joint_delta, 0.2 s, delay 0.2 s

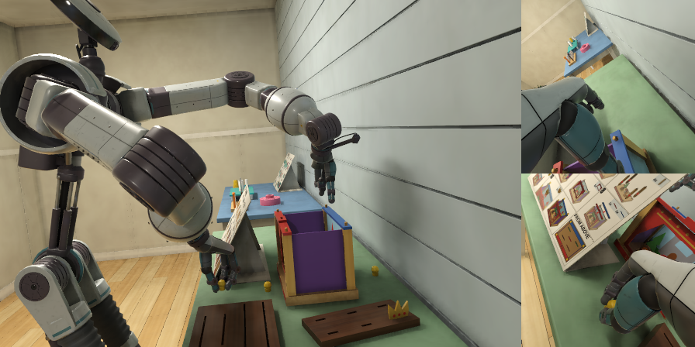R joints 80 48 -120 134 5 -57 77, 373 -47 808, 0 0 -100, 77 64 0, 7, tips 22 43 153, 29 69 153, 6 72 154. L joints 113 21 -118 85 -96 100 -26, 739 135 1010, 0 0 -100, 3 -100 0, 86, tips 21 14 152, 21 -130 153, 8 -54 93. Torso joints 537. Base. Camera 474 -1225 1252, 4 99 -11, 100 -5 -9

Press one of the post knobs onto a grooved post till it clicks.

R577505510528590504472493t499505499i500498499m500497499 L500500500500500500500499t501499500i500500500m500500500 B500500500
